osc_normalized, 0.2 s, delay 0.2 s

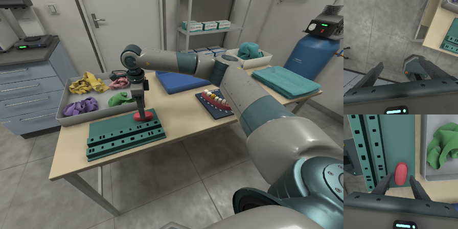R 636 -143 62, 0 0 -100, 95 -32 0, 65. L 440 422 264, 0 0 -100, 33 -94 0, 128. Base. Head -28 44. Camera 128 -37 518, 64 -33 -69, -46 -89 0

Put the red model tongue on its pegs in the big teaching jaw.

[0.011, 0.003, -0.106, 0.000, 0.000, 0.000, 0.01, 0.000, 0.000, 0.000, 0.000, 0.000, 0.000, -1.00, 0.000, 0.000, 0.000, 0.000, 0.000]
